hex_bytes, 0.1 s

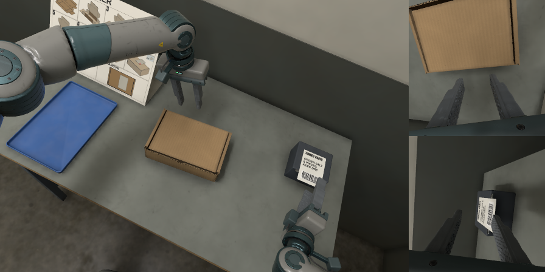R 411 678 239, 53 28 80, -15 96 -23, 56. L 49 658 492, 22 98 -2, -92 21 32, 48. Camera 806, 12 86 49, 99 -14 0

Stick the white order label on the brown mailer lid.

80183580D8507E47FAA848008008008008008009FA
